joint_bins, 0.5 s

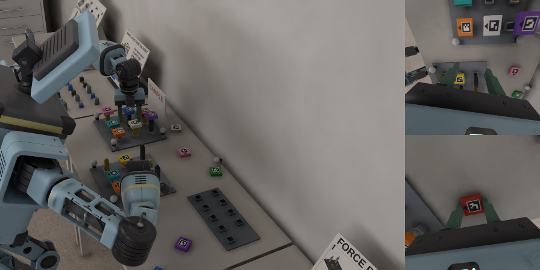R joints 92 62 -81 134 73 -88 79, 358 -252 16, 0 0 -100, -14 -99 0, 44. L joints 134 35 -102 106 -77 85 143, 481 145 162, 0 0 -100, 96 -27 0, 58. Torso joints 402. Base. Camera -59 -1319 1114, 43 72 -55, 88 -48 6

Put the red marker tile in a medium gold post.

136 129 136 133 142 119 130 87 128 128 128 128 128 128 128 135 128 128 128 128
